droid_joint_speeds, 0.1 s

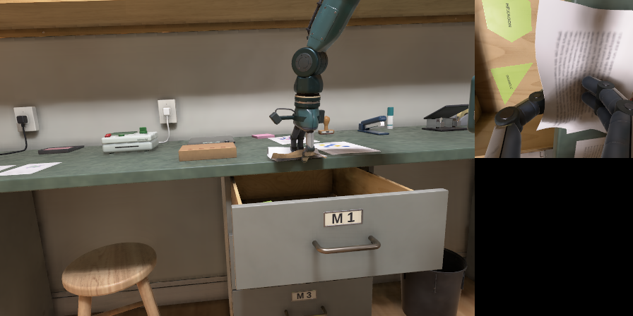R joints -31 -9 50 96 -9 26 42, 488 309 194, 15 3 -99, 98 10 15, 27, tips 0 -5 121, 10 36 123, -10 37 123. Torso joints 654. Camera -228 532 336, 98 -8 -18, -9 -99 -5

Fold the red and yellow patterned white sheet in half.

[0.08, 0.04, 0.22, -0.65, 0.50, 0.82, -0.52, 0.76, 0.000, 0.000, 0.000, 0.000, 0.000, 0.000, 0.000, 0.000, 0.000, 0.000]
